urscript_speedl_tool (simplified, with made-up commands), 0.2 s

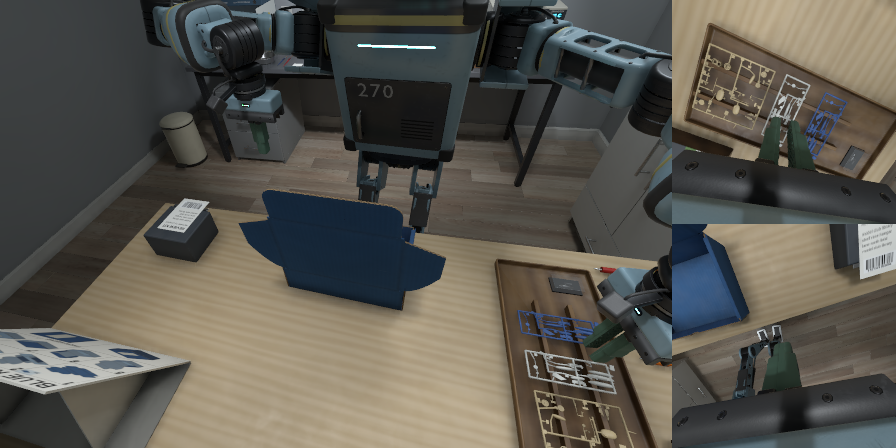R -185 370 634, 0 100 0, -95 0 32, 0. L 352 485 212, -15 99 1, 5 0 100, 11. Base. Camera 602, -5 70 72, 100 7 0

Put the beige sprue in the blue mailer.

right: speedl(in_tool([0.000, 0.000, 0.000, 0.00, 0.00, 0.00]), a=5)
right: rq_move(254)
left: speedl(in_tool([0.000, 0.000, 0.000, 0.00, 0.00, 0.00]), a=5)
left: rq_move(230)
set_base([0.025, 0.159, -0.20])
